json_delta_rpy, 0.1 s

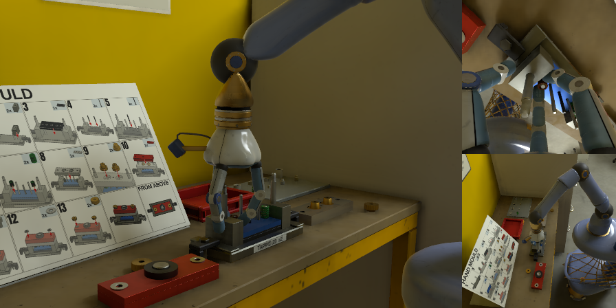R 445 250 54, 1 0 -100, 33 -94 0, 32, tips 0 -43 146, 12 6 147, -14 8 147. Base. Camera -137 834 295, 70 -70 -16, -71 -71 1

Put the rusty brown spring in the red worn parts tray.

{"arm": {"position": {"x": 0.1, "y": -0.2, "z": 4.9}, "grip": 0.12, "index": {"index_x": -0.1, "index_y": 0.6, "index_z": -1.2}}}
